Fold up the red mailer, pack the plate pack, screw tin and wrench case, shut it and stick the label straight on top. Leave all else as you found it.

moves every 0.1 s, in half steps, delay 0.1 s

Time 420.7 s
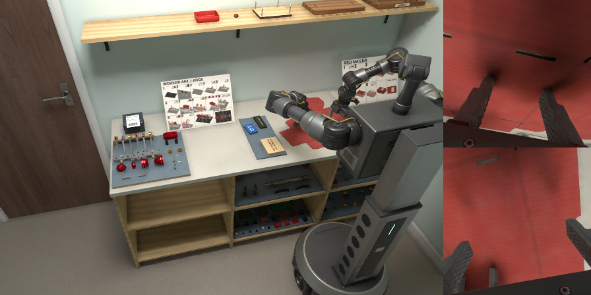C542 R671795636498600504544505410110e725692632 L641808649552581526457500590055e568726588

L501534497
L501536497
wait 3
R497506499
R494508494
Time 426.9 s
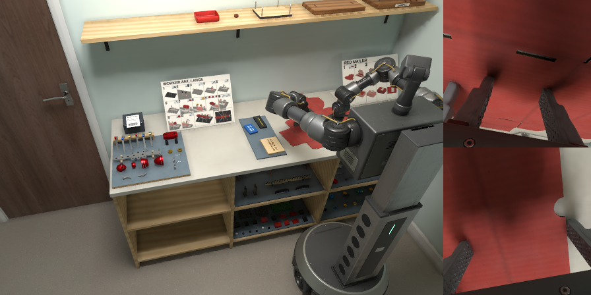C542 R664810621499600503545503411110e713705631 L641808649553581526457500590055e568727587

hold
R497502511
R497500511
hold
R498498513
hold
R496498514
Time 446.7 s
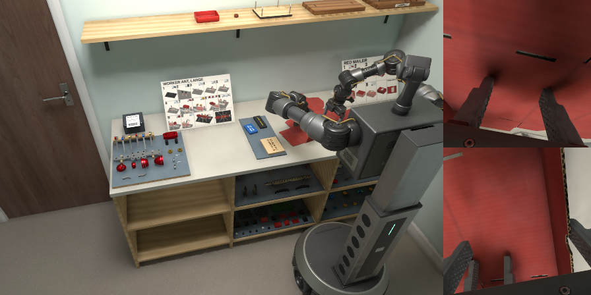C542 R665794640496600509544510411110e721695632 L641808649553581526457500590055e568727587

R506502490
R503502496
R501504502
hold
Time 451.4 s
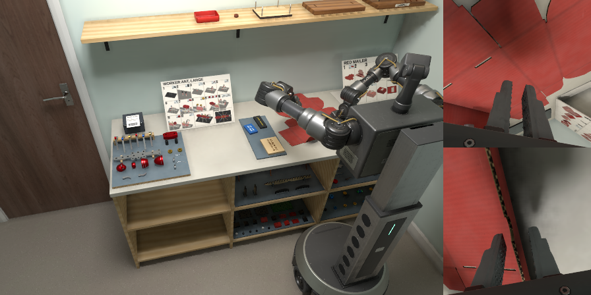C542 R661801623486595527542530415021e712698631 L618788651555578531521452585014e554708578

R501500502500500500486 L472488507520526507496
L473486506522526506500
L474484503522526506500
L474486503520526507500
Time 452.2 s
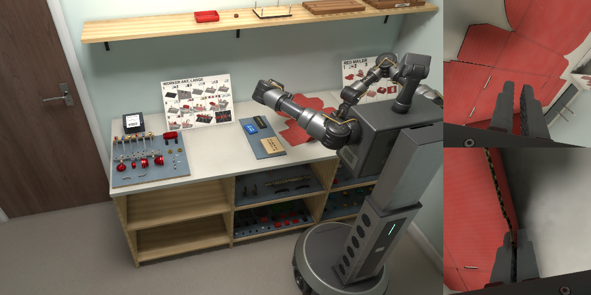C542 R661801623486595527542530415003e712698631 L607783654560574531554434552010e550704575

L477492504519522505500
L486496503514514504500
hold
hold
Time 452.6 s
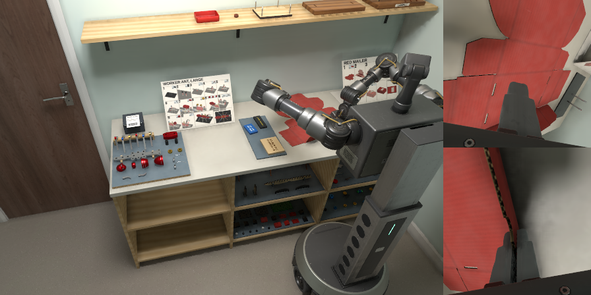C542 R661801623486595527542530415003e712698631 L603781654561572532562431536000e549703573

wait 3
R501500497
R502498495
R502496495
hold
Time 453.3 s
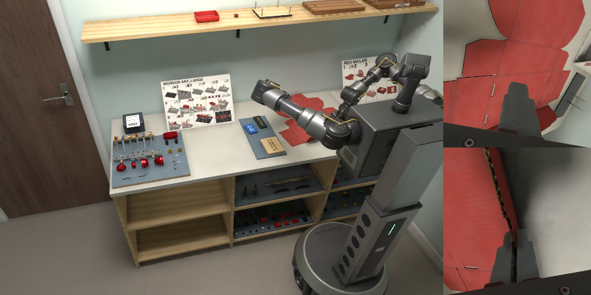C542 R661801623486595527542530415003e712698630 L603781654561572532562431537000e549703573

hold
hold
L493500504510510501500
L485500506519518505500
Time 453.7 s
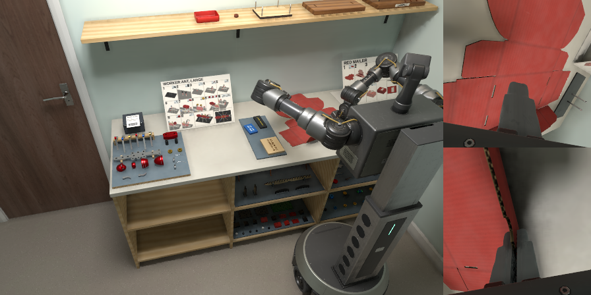C542 R661801622486595527542530415003e712698630 L603781654562572532563431536000e549703573

L482504508524520507500
L485506510527520508500
L488510511527520508500
L491510512529518507500e492526493
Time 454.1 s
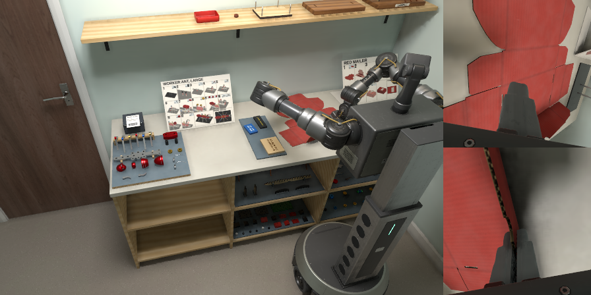C542 R661801622486595527542530415003e712698630 L599782656563569536570430513000e548705573

L492514514529518507500
L490514515529518507500
L491514512529518507500
L491512512528516505500
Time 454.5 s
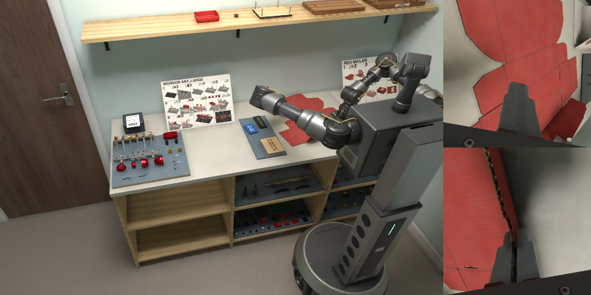C542 R661801622486595527542530415003e712698630 L598785659565564541573433489000e547709572

L489514513529516507500
L489514513529518507500
L491514512529518507500
L489514513529518507500
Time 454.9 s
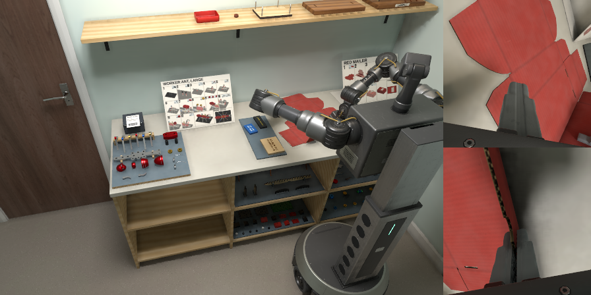C542 R661801622486595527542530415003e712698630 L595788662568558545573441466000e547714572

L489514513528518505500
L491514512528518505500
L492512511529518507500
L491512512529516507500
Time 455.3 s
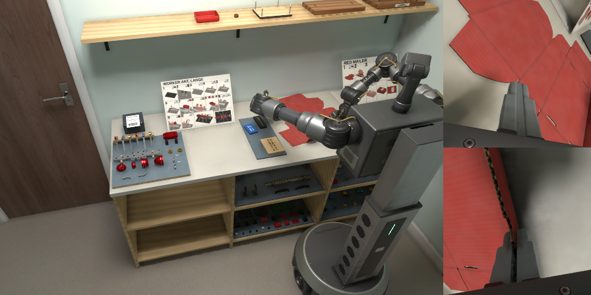C542 R661801622486595527542530415003e712698630 L593791664571552547570453446000e549721573

L491512512529516507500
L492514511529518507500
L493512513529518507500
L492512514528518505500
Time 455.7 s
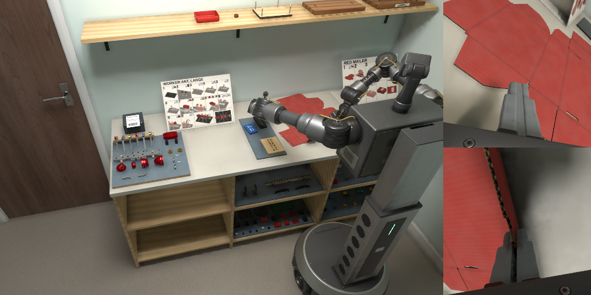C542 R661801622486595527542530415003e712698630 L591794667575546548564470429000e551728574

L491512512528518505500
L491514512529516507500
L492514511526516506500
L493512508523514505500
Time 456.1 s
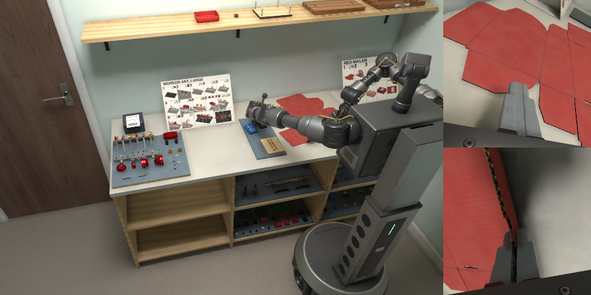C542 R661801622486595527542530415003e712698630 L589796670579539547555489417000e558738576

L497508506518510504500
L497506504511506503500
L500502500505504502500
L500502500
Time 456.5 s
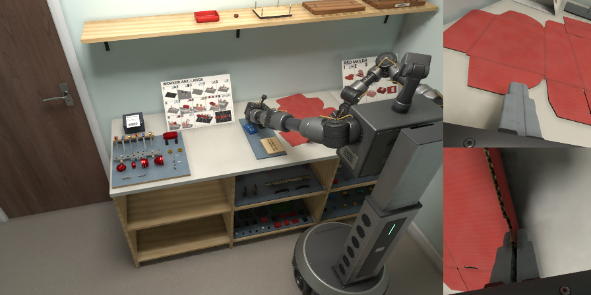C542 R661801622486595527542530415003e712698630 L588798670581536545549500413000e567748579

hold
hold
R501496497498500501500
R502490495
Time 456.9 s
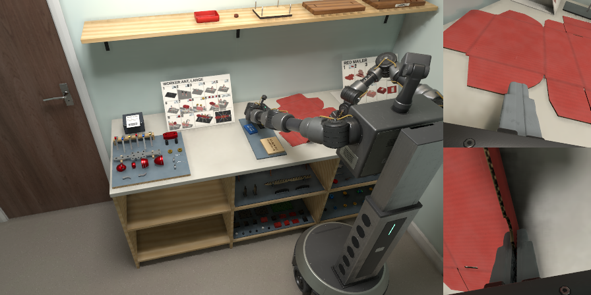C542 R661800622486595527542530414003e712698631 L588798671582536545548500412000e568748580

R502484492496502505500 L500498500
R503480489494504506500
R506478485494506506500
R507476484494508506500
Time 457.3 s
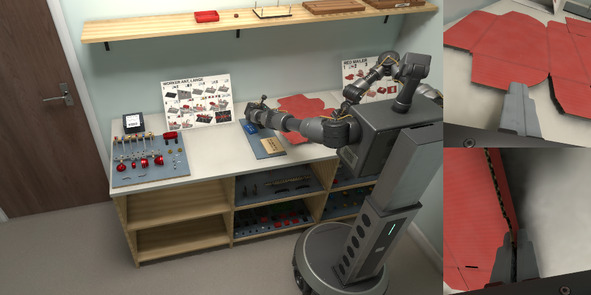C542 R662797620484596524540529413003e714696631 L588798671582536545548500413000e568748580

R507476480492508507500
R509476479492508507500
R511478478492508507500
R509476479492508507500
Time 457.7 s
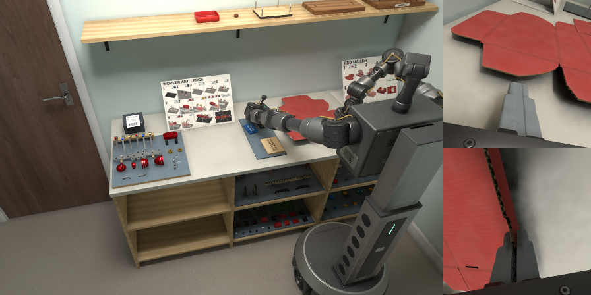C542 R663792617482596521533526409003e718693631 L588798671582536545548500413000e568748580

R506474478494508506500
R509474479494508506500
R509474479492508507500
R510472481493508508500
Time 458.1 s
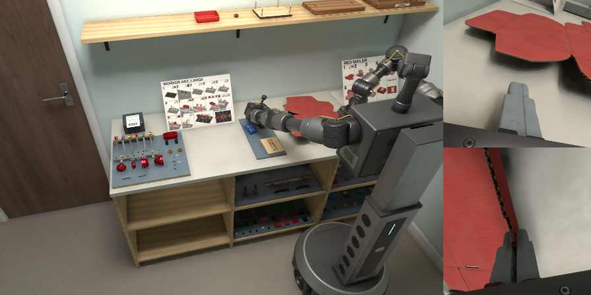C542 R665787612479596518527523407003e721689631 L588798671582536545548500413000e568748580

R511476483493508508500
R510480485494506506500
R506486490496504505500
R503488494497502504500
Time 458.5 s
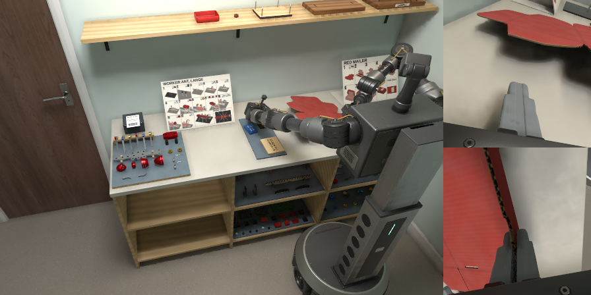C542 R667782609475596515521520404003e726686632 L588798671582536545548500413000e568748580

R500494496496502502500
hold
hold
hold
L505500502
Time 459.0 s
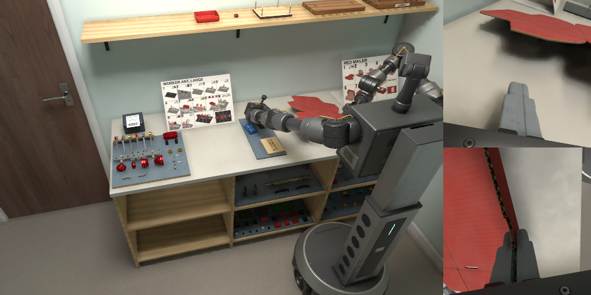C542 R667781608474596514520519404003e728685632 L588798671582536545548500413000e568748580

L512502505
L524506510501498497500
L532508512
L538508515
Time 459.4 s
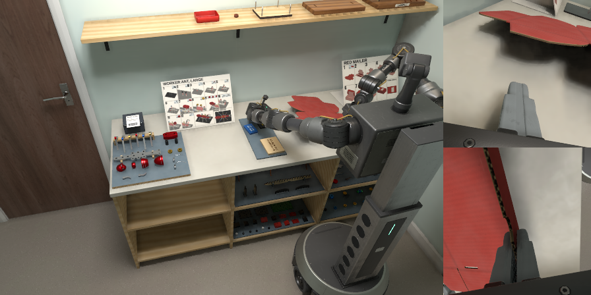C542 R667781608474596514520519404003e728685632 L592799672582535546549500413000e569749580

L542508518
L545510519502500499500
L545508519
L542508518
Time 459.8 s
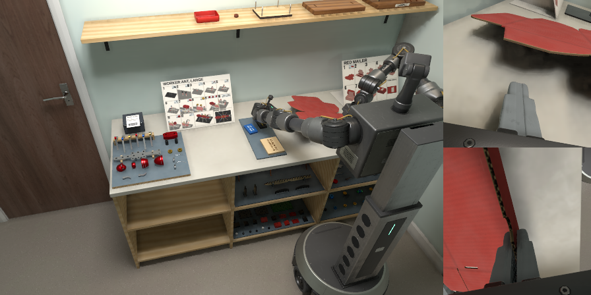C542 R667781608474596514520519404003e728685632 L600801676582534546549500413000e575751583

L542504518
L541504516
L541504516500498500500e522504511
L536504516e516500509
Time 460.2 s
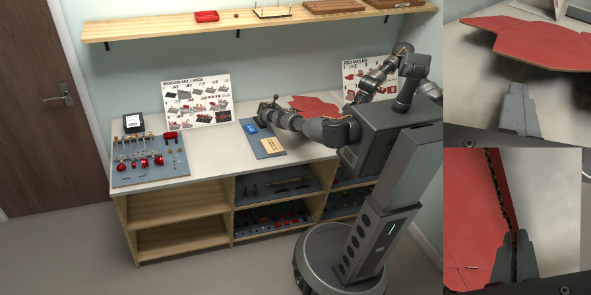C542 R667781608474596514520519404003e728685632 L610802680582534547550500413000e584752586

L536502515e516496509
L526500511e519496510
L519502505e518500508
L508502502e512502505
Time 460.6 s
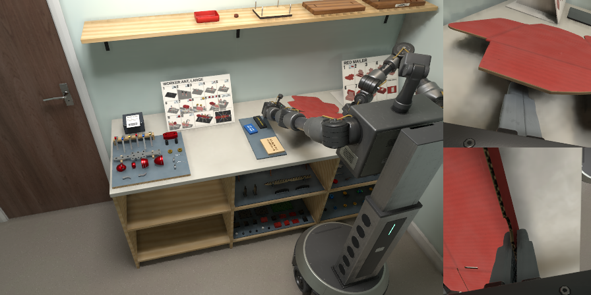C542 R667781608474596514520519404003e728685632 L616803682582534547550500413000e587752587

Le504502503
Le501500502
Le499500503
Le499500503
Le499500503
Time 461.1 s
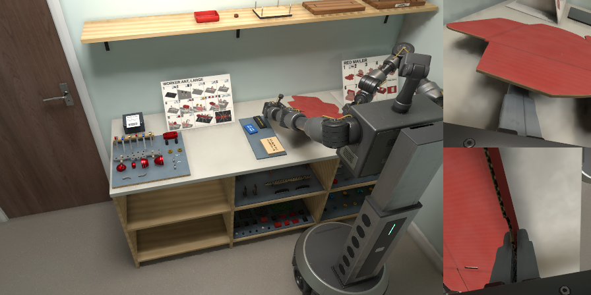C542 R667781608474596514520519404003e728685632 L616803682582534547550500413000e588752588

Le499500503
hold
R499504498502500499500
R499508498
R496514497504500498500
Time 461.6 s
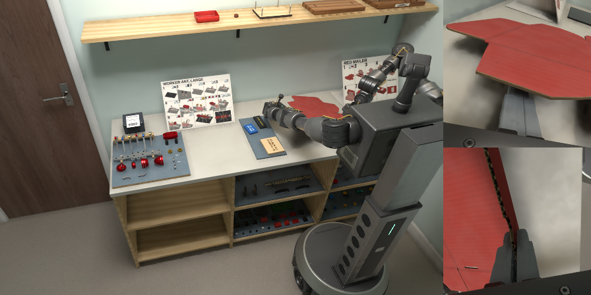C542 R667782608475596514520520404003e727685631 L616803682581534547550500413000e588752588

R495518496504500495500
R495524496506500494500
R493528495508500493500
R492528493507500492500
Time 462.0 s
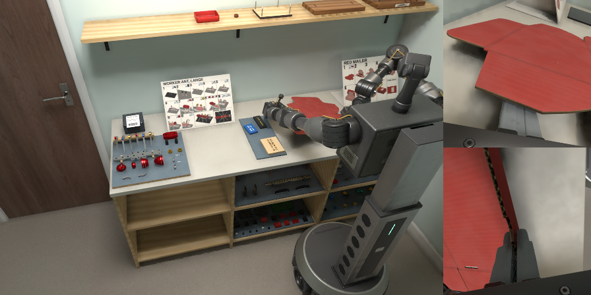C542 R666786607479596518521522405003e721687631 L616803682581534547550500413000e588752588

R492528493507500492500
R495528491507498492500
R495528491507498492500
R494528494507498492500
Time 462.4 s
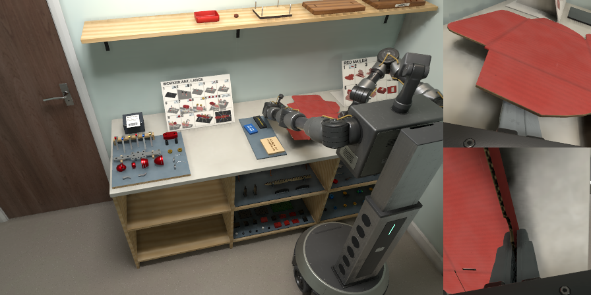C542 R665792606484596523522526406003e710691629 L616803682581534547550500413000e588752588

R495526496507500492500
R496524497507500492500
R496522497505498493500
R497516499503498494500
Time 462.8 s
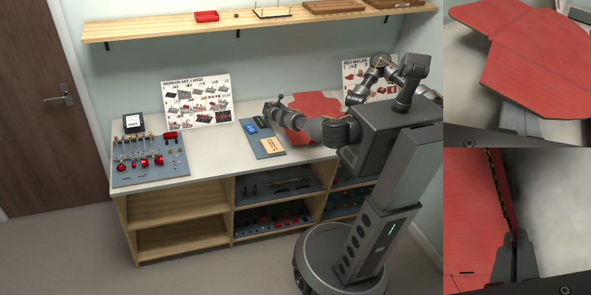C542 R664798605490596528523529407003e700696625 L616803682581534547550500413000e588752588

R497510499504498495517
R499506498503498496500
hold
hold
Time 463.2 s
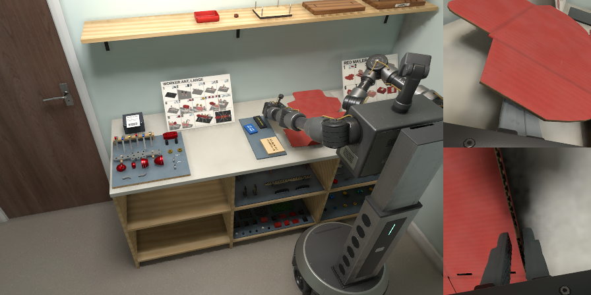C542 R663800605492595529524530408020e697697624 L616803682581534547550500413000e588752588

R500498500500500500520
hold
R500500500
hold
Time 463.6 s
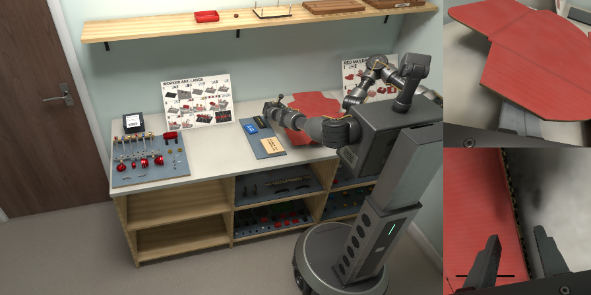C542 R663800605492595529524530408040e697697624 L616803682581534547550500413000e588752588

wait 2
R503492496500496500500
R505484493500492500503
R508470489500488500500e508468498
R512462489500484500505
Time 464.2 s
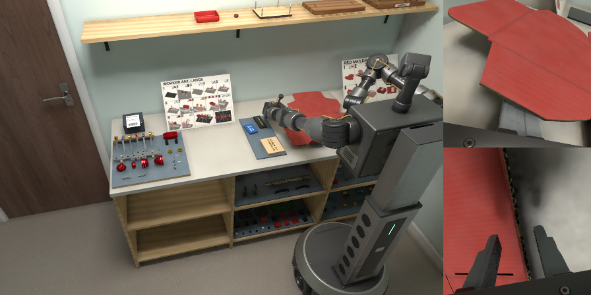C542 R664798605491595529527530409040e697696624 L616803682581534547550500413000e588752588

R514460497496484502500
R516464505492488507503
R518468515490494510500
R517474523489496509500
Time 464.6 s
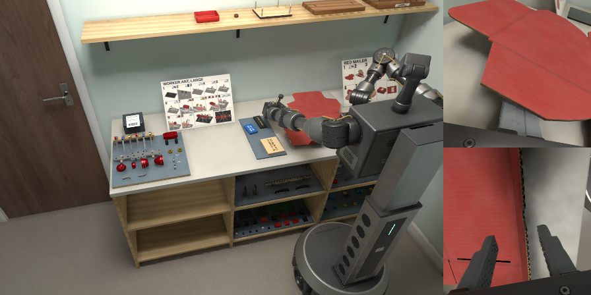C542 R666790604486596526536529411048e705689626 L616803682581534547550500413000e587752587

R516484530485500510500
R517492539483506514505
R516500546479508516500
R516504550477508517500
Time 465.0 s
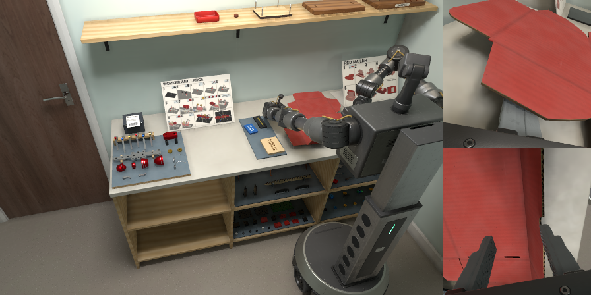C542 R670787610479596516533523408053e726689632 L616803682581534547550500413000e587752587

R515510551478508519500e619542512
R513516548479506521500
R512524543480504522500
R512530539480502522505
